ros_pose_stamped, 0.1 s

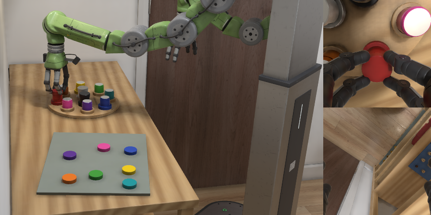R 410 -97 140, 0 0 -100, 0 100 0, 126, tips 18 -74 147, 18 74 147, -18 74 147, -18 -74 147. L 613 416 69, 0 0 -100, -39 92 0, 16, tips 19 15 145, 18 -17 145, -18 -17 145, -18 16 145. Base. Camera -798 1706 802, 54 -75 -39, -80 -60 5
right_pose: {position: {x: 0.4099, y: -0.0968, z: 0.1401}, orientation: {x: 0.000, y: -1.000, z: 0.000, w: 0.001}}
right_gripper: {position: 0.1261}
right_thumb: {thumb_x: 0.0184, thumb_y: -0.0738, thumb_z: 0.1467}
right_index: {index_x: 0.0184, index_y: 0.0736, index_z: 0.1467}
right_middle: {middle_x: -0.0184, middle_y: 0.0736, middle_z: 0.1467}
right_ring: {ring_x: -0.0184, ring_y: -0.0736, ring_z: 0.1467}
left_pose: {position: {x: 0.6129, y: 0.4159, z: 0.0686}, orientation: {x: 0.200, y: -0.980, z: 0.001, w: 0.001}}
left_gripper: {position: 0.0159}
left_thumb: {thumb_x: 0.0195, thumb_y: 0.0150, thumb_z: 0.1450}
left_index: {index_x: 0.0184, index_y: -0.0169, index_z: 0.1452}
left_middle: {middle_x: -0.0184, middle_y: -0.0166, middle_z: 0.1452}
left_ring: {ring_x: -0.0184, ring_y: 0.0163, ring_z: 0.1452}
base: {forward: 0.0000, left: 0.0000, turn_left: 0.000}

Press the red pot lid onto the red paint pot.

right_pose: {position: {x: 0.4098, y: -0.0969, z: 0.1401}, orientation: {x: 0.000, y: -1.000, z: 0.000, w: 0.000}}
left_pose: {position: {x: 0.6142, y: 0.4153, z: 0.0575}, orientation: {x: 0.200, y: -0.980, z: 0.001, w: 0.001}}
left_gripper: {position: 0.0012}
left_thumb: {thumb_x: 0.0180, thumb_y: -0.0042, thumb_z: 0.1356}
left_index: {index_x: 0.0194, index_y: 0.0131, index_z: 0.1302}
left_middle: {middle_x: -0.0174, middle_y: 0.0123, middle_z: 0.1302}
left_ring: {ring_x: -0.0174, ring_y: -0.0117, ring_z: 0.1312}
base: {forward: 0.0000, left: 0.0001, turn_left: 0.000}
